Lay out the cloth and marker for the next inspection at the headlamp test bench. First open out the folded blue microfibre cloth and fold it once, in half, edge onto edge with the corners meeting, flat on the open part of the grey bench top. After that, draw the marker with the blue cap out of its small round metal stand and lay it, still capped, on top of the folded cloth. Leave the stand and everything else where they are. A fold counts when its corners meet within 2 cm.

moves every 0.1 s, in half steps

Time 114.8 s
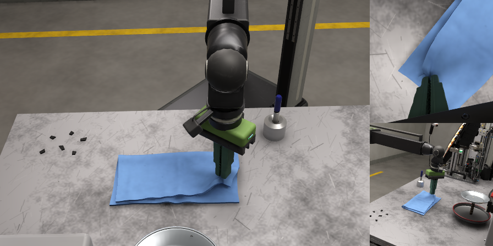C543 R518684406500600500420500561003e520617431

R495498484486500501500
R491496475478500502500
R489494469474500502500
R489494469474500502500
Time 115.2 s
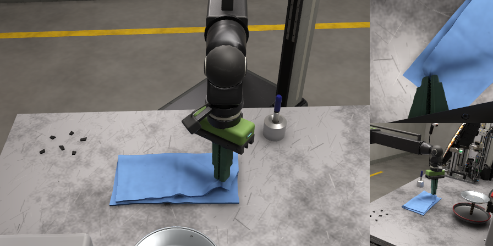C543 R517684403499600490420505560003e519617434

R491492475477500501500
R495494484
hold
R499498497496500500500
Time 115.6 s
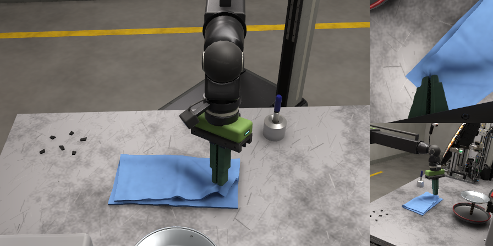C543 R515683400499598481420511559002e519617437

hold
hold
hold
R500502496504500500500
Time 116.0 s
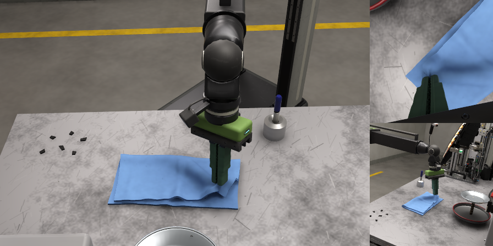C543 R515682400499598480420511559002e519617438

R499504490512500500500
R498506487514500499500
R498506487514500499500
R499504493510500499500
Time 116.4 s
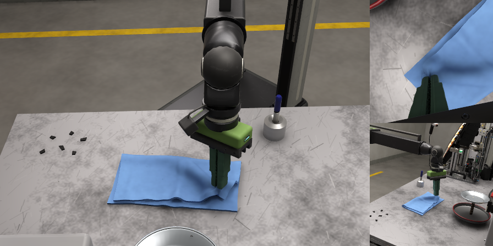C543 R515683398499599486420508560002e518617432

hold
hold
hold
hold
R500506500e501506498
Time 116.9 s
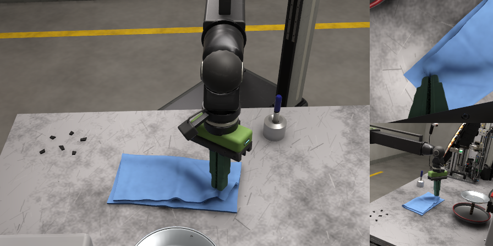C543 R515684398499599489420506560002e518617430

R500516500e501516498
R500522500e501522498
hold
hold
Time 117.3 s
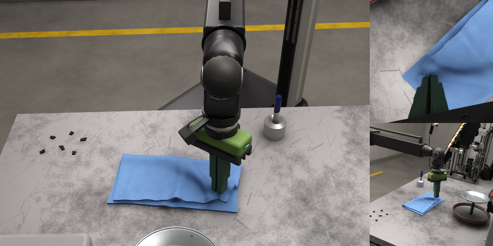C543 R515686398499599488420506560002e518620430

hold
hold
R498500499500500500540
R498500499500500500540
R500500500500500500539
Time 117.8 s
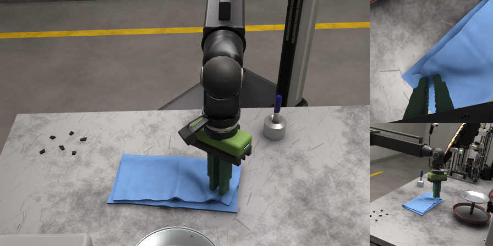C543 R515686398499599488420506560019e518620430

R500500500
hold
hold
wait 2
R500496500
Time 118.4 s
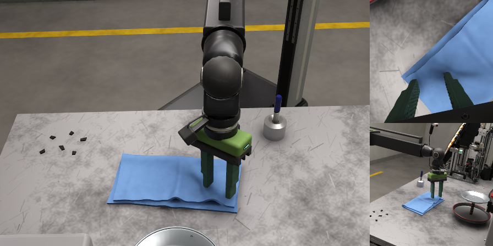C543 R515686398499599488420506560044e518620430

R500482500e501482498
R500466500e501466498
R500454500e501454498
R500456500e501456498
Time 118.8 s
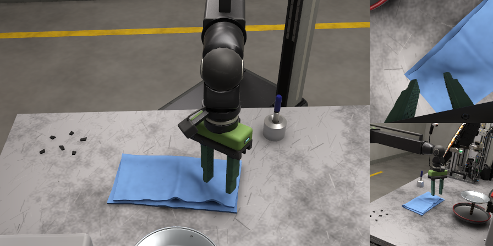C543 R515681398499599488420506560044e518616430

R500470500e501470498
hold
hold
hold
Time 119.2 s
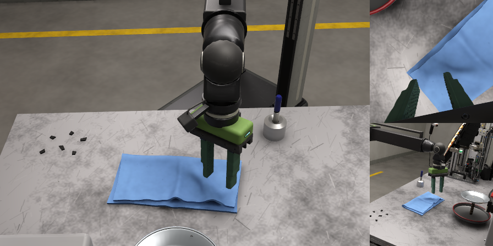C543 R515679398499599488420506560044e518612430

R489498494497500501470
R481498489495500502500
R474496486492500502500
R475498487493500501500
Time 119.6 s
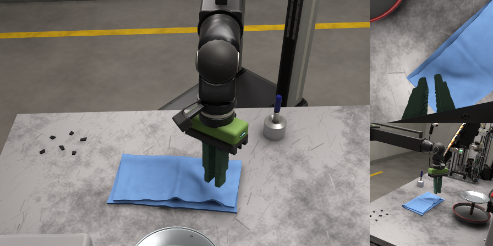C543 R512678396498599486420507560014e516612430

R482498490493500501500
hold
hold
R499500502500500500500
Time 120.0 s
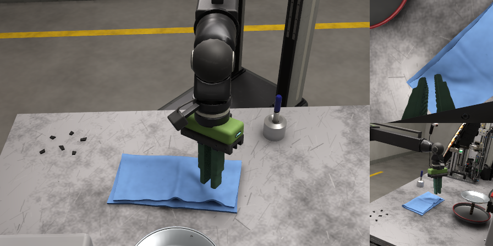C543 R511678395498599483420509560014e514612431

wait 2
R500506500
R500518500e500518500
R500536500e501536498
R500550500e501548498
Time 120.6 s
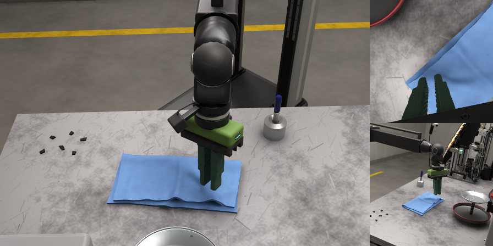C543 R511680395498599484420509560014e514614431

R500556500e500556500
R500548500e500548500
hold
hold
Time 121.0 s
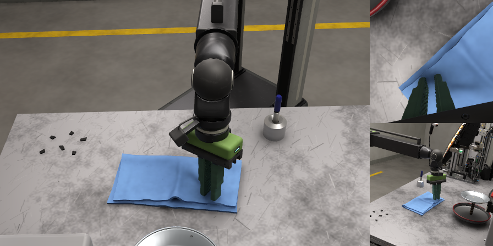C543 R511688395498599484420509560014e514622431

hold
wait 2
R500492500e500492500
R500480500e500480500
R498462499e500464500
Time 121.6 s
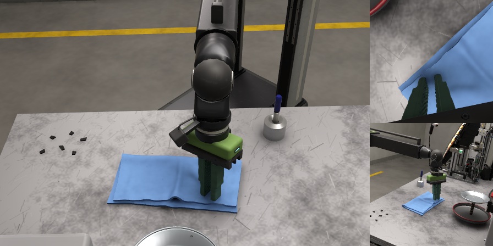C543 R511688395498599484420509560014e514621431

R498444499e501452503
R500430500e502444505
R500428500e502442505
R500428500e502440505
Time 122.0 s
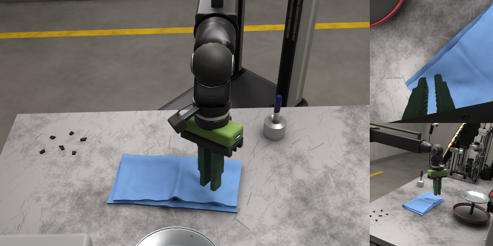C543 R511679395498598483420509560014e514613432

R500428500e501440503
R500428500e501440503
R500428500e501440503
R500428500e500440500
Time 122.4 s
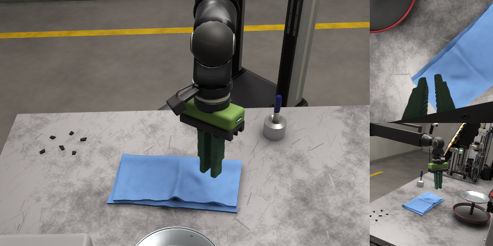C543 R511669395498598483420509560014e514603432

R500430500e500440500
R500436500e500440496
R500450500e499450493
hold
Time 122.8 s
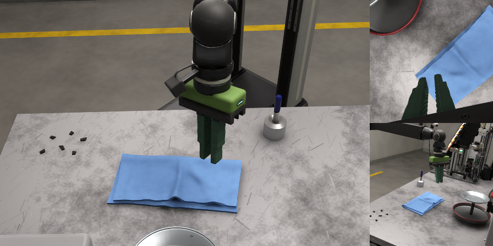C543 R511659395498599483420509560014e514593431

hold
hold
hold
R503498506499492497526
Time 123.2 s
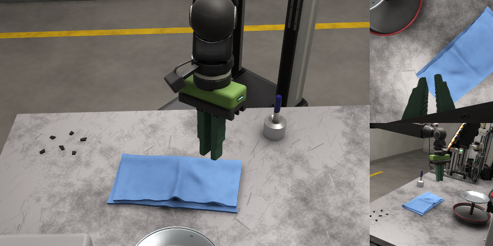C543 R511657395498599484420509560014e514591431

R508498514498482495500
R513498523499470493500
R517498532498462492500
R519498536499458490500
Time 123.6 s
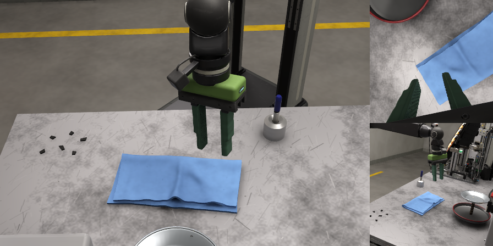C543 R513657399505598483412512545040e513591434

R520498538498456487500
R521496537495456488500
R521494537495454488500
R521492537492454489500
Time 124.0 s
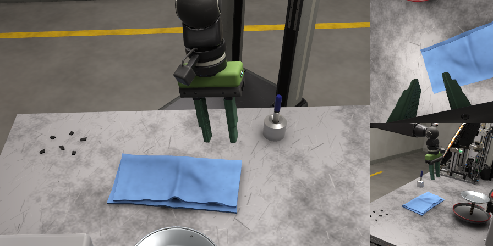C543 R516657405516597483404519521040e510591441

R521490537492456489500
R520490538492456486500
R520490538492456486500
R520488538489456487500
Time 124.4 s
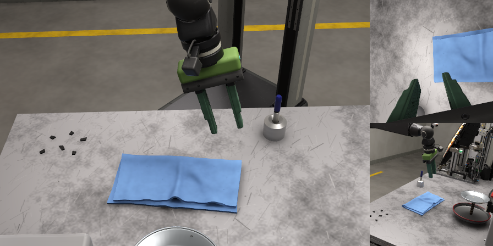C543 R520655411527595484404526496040e506591446

R521488537486456488500
R523486538486458488500
R521484537486458488500
R520482538486458488500
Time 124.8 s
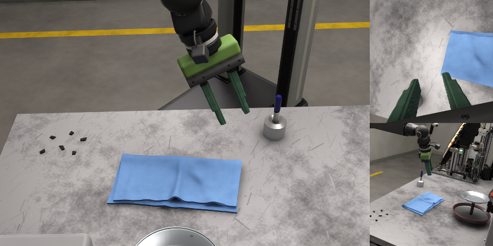C543 R523653417537592484410531470040e504591452

R520482538483458489500
R521480537482458488500
R521480537480460487500
R521480537480460487500
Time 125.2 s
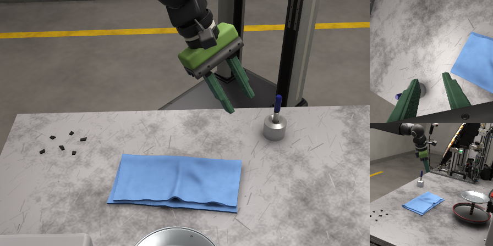C543 R527650424546587484422532447040e501591458

R520478538480460487500
R520478538477460488500
R518476537477462488500
R520474538475462487500
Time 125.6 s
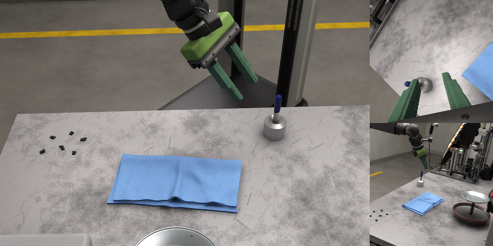C543 R530646430556582485438529427040e499591464

R521472537475464487500
R521472537473464487500
R520470538473464487500
R518470537471466486500
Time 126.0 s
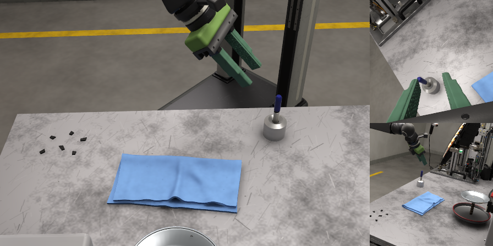C543 R534642436565575485456520412040e497591469

R518468537471466486500
R518468537470466488500
R521468537470468488500
R518472530474472488500
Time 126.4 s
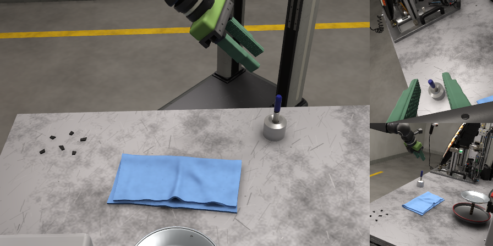C543 R537637442572568486475506404040e495591475

R513478526480478491500
R507486515488486493500
hold
hold
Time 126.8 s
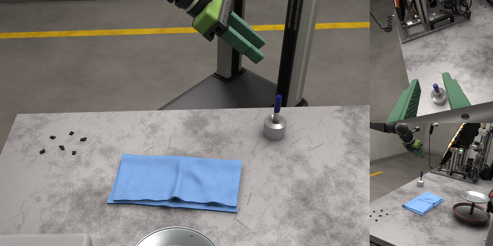C543 R538634444575565487482500402040e495591477

hold
hold
R500504500
R500512500e499512502
R500524500e499526502
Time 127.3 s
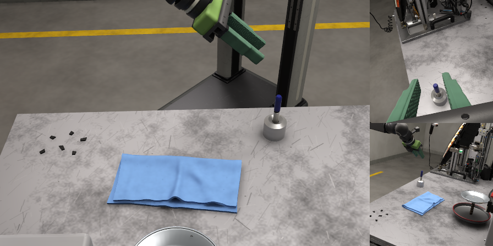C543 R538635444575564487482500402040e494592477

R500538500e499538502
R500552500e502548501
R500566500e504556500
R500572500e506558501
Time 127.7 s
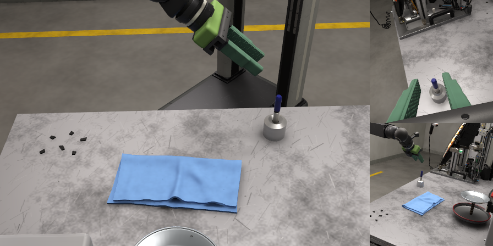C543 R538644444575565487482500402040e495599477

R500572500e504560500
R500566500e502560501
R500566500e502560501
R500564500e502560501
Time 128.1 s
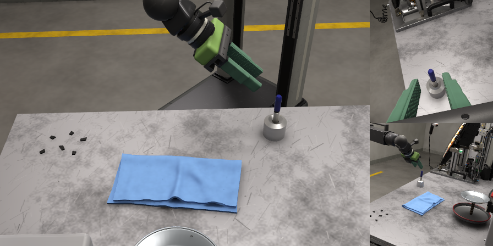C543 R538654445574566487482500402040e495609477

R498566499e502560501
R498564499e502560501
R500564500e502560501
R500566500e502560501
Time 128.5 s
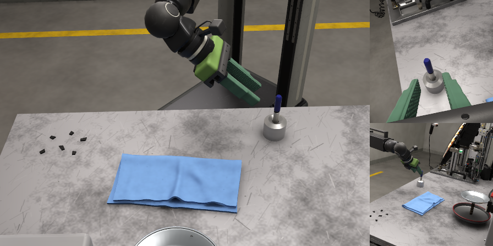C543 R538664444574566487482500402040e495619477

R500566500e502560501
R500564500e502560501
R500562500e499560502
R500554500e496560503
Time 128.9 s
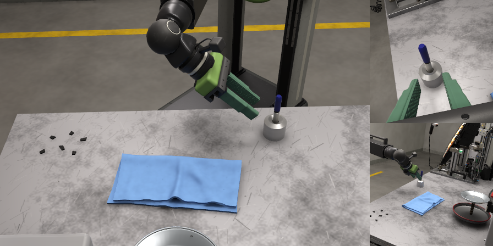C543 R538674444575565487482500402040e495629477

R500540500e495548502
R500524500e496528503
hold
hold
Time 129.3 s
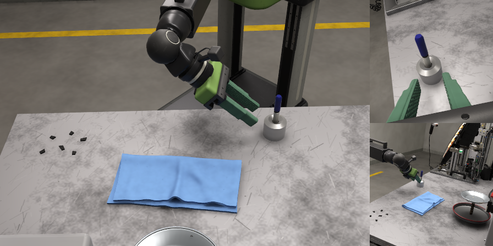C543 R538678444575564487482500402040e494635477

hold
R510500499
R523500496
R538500493
R549500493
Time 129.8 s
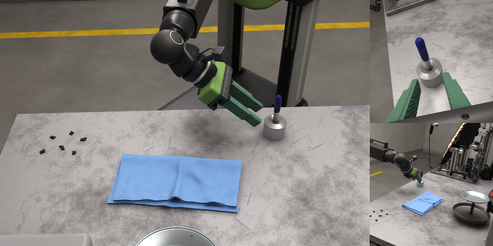C543 R541678444575564487482500402040e497635477

R554500493
R554500493
R545500493
R534500496
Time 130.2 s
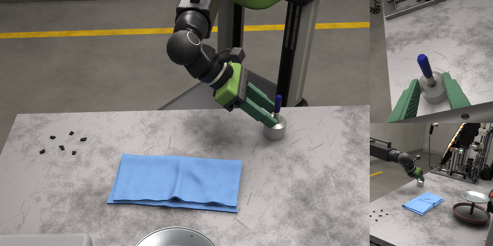C543 R550678443575564487483500402040e505635476

hold
R510498499
hold
hold
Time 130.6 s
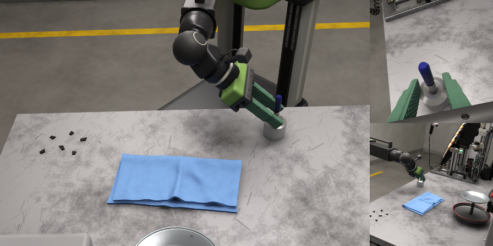C543 R552678442575564487482500402040e507635476

R500500500
hold
R500500500500500500497
hold
R500500500500500500497
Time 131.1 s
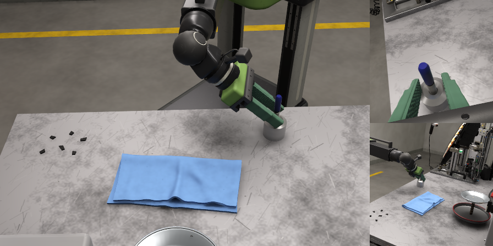C543 R552678442575564487482500402034e507635476

hold
R500500500500500500497
hold
R500500500500500500497
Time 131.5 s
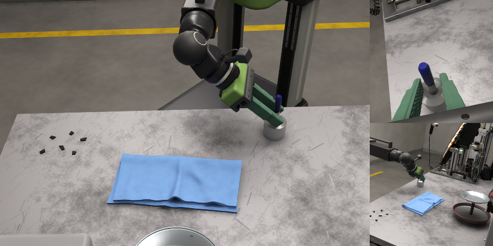C543 R552678442575564487482500402028e507635476

hold
R500500500500500500497
hold
R498500499500500500497
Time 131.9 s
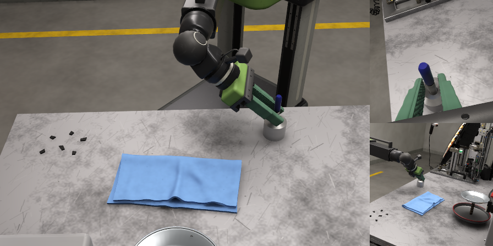C543 R552678442575564487482500402022e507635476

hold
R500500500500500500497
hold
R500500500500500500497
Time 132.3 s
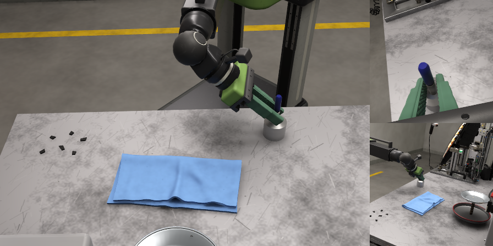C543 R552678442575564487482500402016e507635476

hold
R500500500500500500497
hold
R500498500500500500497
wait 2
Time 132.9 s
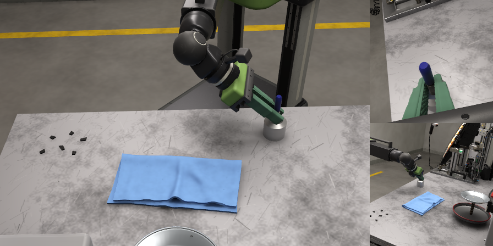C543 R552678442575564487482500402013e507635476

hold
R500496500
R500486500e501486503
R500468500e499468502
R500450500e498454504
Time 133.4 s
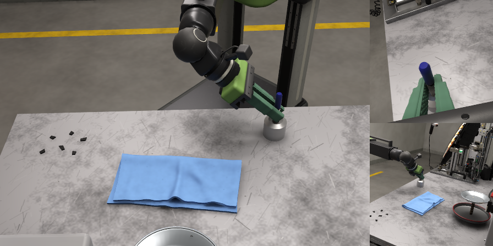C543 R552675442575564487482500402013e507633476

R500434500e494444503
R500428500e494442503
R500428500e494440503
R500430500e496440503
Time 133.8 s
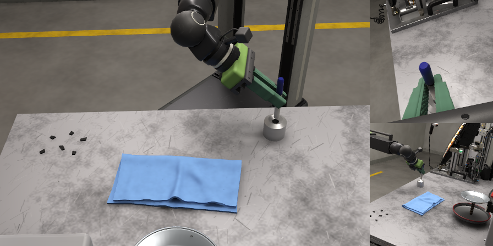C543 R552664442576563486482500402013e506623476

R500434500e498440504
R500436500e499440502
R500440500e501440503
R500450500e504444500
